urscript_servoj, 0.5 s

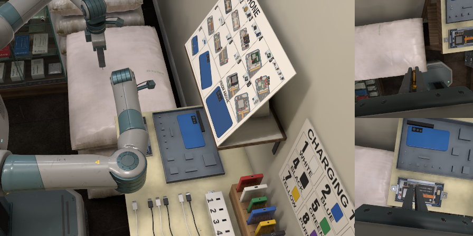R joints 87 13 -90 103 -104 90 -89, 575 33 44, 17 0 -98, -1 -100 0, 7. L joints 87 58 -72 127 98 -103 70, 470 294 141, 0 0 -100, 0 -100 0, 10. Torso joints 631. Base. Camera 474 -846 1219, 17 59 -79, 98 -21 5
servoj([1.5123, 0.2291, -1.5649, 1.8030, -1.8068, 1.5760, -1.5552]) # right
rq_move(241) # right
servoj([1.5113, 1.0180, -1.2545, 2.2240, 1.7050, -1.7984, 1.2178]) # left
rq_move(234) # left
set_torso([0.631])
set_base([0.000, 0.000, 0.0000])

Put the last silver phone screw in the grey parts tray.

servoj([1.5083, 0.2332, -1.5679, 1.8052, -1.8114, 1.5727, -1.5564]) # right
rq_move(238) # right
servoj([1.5114, 1.0135, -1.2549, 2.2239, 1.7048, -1.7984, 1.2222]) # left
rq_move(255) # left
